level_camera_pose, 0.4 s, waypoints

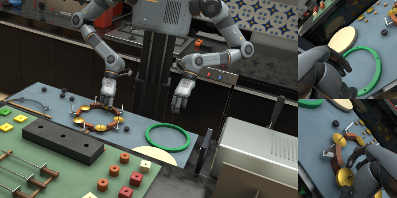R -91 783 1304, -8 100 1, -4 0 -100, 23, tips 16 19 108, 26 74 109, 6 44 67, -13 42 59. L 226 692 1218, 1 100 0, 36 0 93, 34, tips 17 -22 123, 26 -72 124, 6 -72 125, -13 -40 67. Base. Camera 815, 7 48 88, 99 -14 0
R477696576492600501496500400023t500500500i500500500m500500500r500500500 L556673555501600500536500593034t500500500i500500500m500500500r500500500 B500500500

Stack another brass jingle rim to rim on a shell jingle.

R477694576492600501496501400029t500496500i500504501m500500501r500500501
